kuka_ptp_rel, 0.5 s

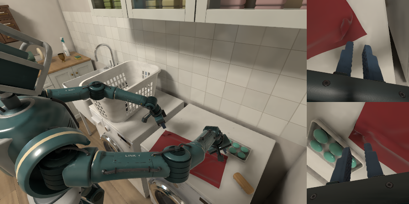R joints 77 44 -103 50 77 -47 -35, 643 -459 902, 40 -20 -89, -70 56 -44, 22. L joints 81 -11 -107 43 -96 58 -152, 585 -106 921, 29 -14 -95, 53 85 4, 17. Torso joints 481. Camera 70 -585 1614, 55 59 -58, 69 -72 -7

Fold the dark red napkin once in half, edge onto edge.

L: PTP_REL {A1 -3.62, A2 -1.87, A3 -1.01, A4 2.29, A5 -2.69, A6 -6.69, A7 -1.60}
